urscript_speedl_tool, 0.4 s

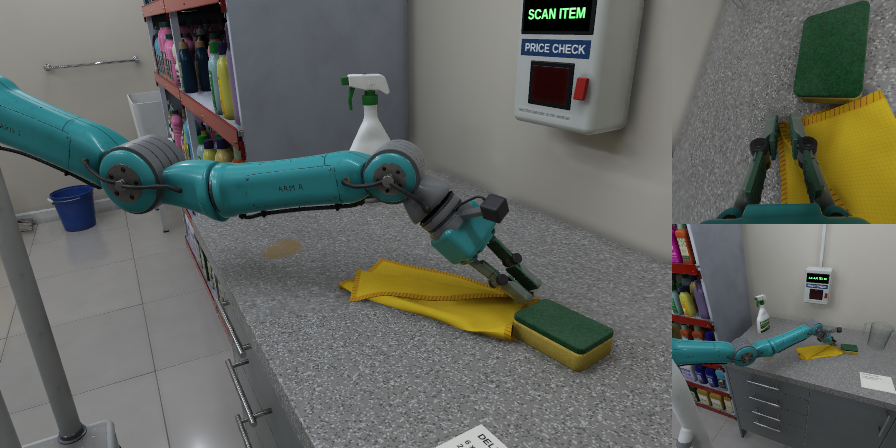R 231 359 620, 70 67 -23, -63 44 -63, 13. Camera 1298, -2 38 93, 100 6 0

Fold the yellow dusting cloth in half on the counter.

speedl(in_tool([-0.011, -0.037, 0.012, 0.00, 0.00, 0.00]), a=5)
rq_move(221)
